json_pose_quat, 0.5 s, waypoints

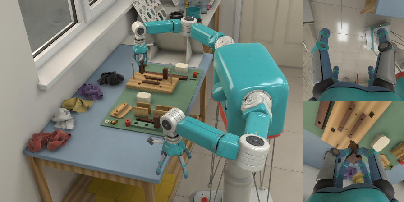R 490 -493 182, 0 0 -100, 53 85 0, 16, tips 0 -15 123, 14 0 122, 0 14 122, -17 0 122. L 384 397 219, 0 0 -100, 51 -86 0, 126, tips 0 73 123, 73 0 123, 0 -73 123, -73 0 123. Base. Camera 460 1419 1224, -1 -82 -57, -100 5 -6
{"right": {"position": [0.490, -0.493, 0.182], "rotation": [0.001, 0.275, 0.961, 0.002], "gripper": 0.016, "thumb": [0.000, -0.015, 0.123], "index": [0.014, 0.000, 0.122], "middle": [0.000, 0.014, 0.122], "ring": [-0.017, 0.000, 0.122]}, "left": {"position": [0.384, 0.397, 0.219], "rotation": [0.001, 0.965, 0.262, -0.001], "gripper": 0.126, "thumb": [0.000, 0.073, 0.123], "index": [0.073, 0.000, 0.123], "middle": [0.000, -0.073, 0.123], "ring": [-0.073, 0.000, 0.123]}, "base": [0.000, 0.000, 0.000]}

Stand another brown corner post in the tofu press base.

{"right": {"position": [0.479, -0.584, 0.166], "rotation": [0.003, 0.209, 0.978, 0.000], "gripper": 0.001, "thumb": [-0.001, -0.001, 0.114], "index": [0.000, -0.007, 0.115], "middle": [-0.004, 0.008, 0.120], "ring": [0.004, -0.006, 0.110]}, "base": [0.000, 0.000, -0.001]}
